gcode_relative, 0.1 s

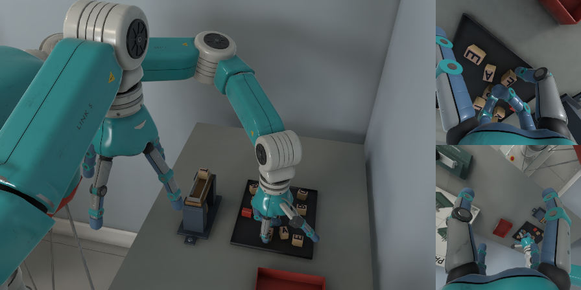R 349 66 323, 0 0 -100, 0 100 0, 126, tips 0 -73 123, 72 0 123, 0 72 123, -72 0 123. L 469 347 23, 0 0 -100, 9 -100 0, 33, tips 0 23 123, 99 0 106, 0 -23 123, 17 0 87. Camera 644 -274 704, -35 73 -58, 90 44 0

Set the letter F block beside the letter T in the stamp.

T2 G91 G1 X0.0 Y0.0 Z0.0 A0.0 B0.0 C0.0 S22.8
T2 M100 (thumb) 0.0 -9.2 -0.3
T2 M100 (middle) 0.0 8.4 -0.1
